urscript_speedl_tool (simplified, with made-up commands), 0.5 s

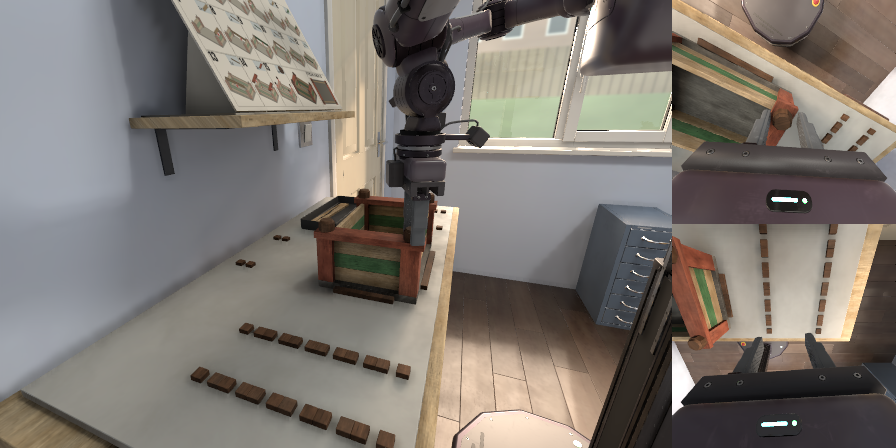R 237 126 854, 0 100 0, 29 0 96, 60. L 119 186 463, 0 100 0, 2 0 -100, 38. Camera 323, -1 34 94, 100 3 0

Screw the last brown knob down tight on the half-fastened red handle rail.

right: speedl(in_tool([0.001, 0.001, 0.000, 0.00, 0.00, 0.00]), a=5)
right: rq_move(116)
left: speedl(in_tool([-0.001, -0.001, 0.002, 0.00, 0.00, -0.57]), a=5)
left: rq_move(167)
